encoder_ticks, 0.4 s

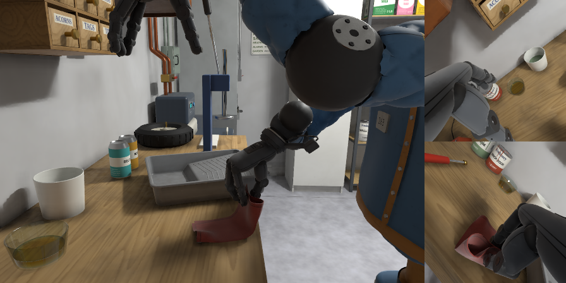R joints 47 16 -67 118 11 -94 55, 442 9 71, 12 0 -99, 95 30 11, 2, tips 18 26 123, 23 43 122, 6 45 123, -13 47 121. L joints 88 15 -38 86 41 -116 39, 582 138 394, 0 0 -100, -100 0 0, 96, tips 17 13 122, 29 -106 123, 6 -107 125, -18 -107 121. Torso joints 425. Camera 460 645 365, 7 -97 -24, -100 -7 -1
2582,2228,1291,3389,2174,977,2679,2,18,26,123,23,43,122,6,45,123,-13,47,121,3051,2218,1617,3024,2514,732,2496,96,17,13,122,29,-106,123,6,-107,125,-18,-107,121,425

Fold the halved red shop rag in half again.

2613,2197,1324,3329,2250,954,2646,0,18,31,122,23,41,121,6,44,123,-12,48,121,3051,2218,1618,3025,2514,732,2496,96,17,13,122,29,-106,123,6,-107,125,-18,-107,121,425
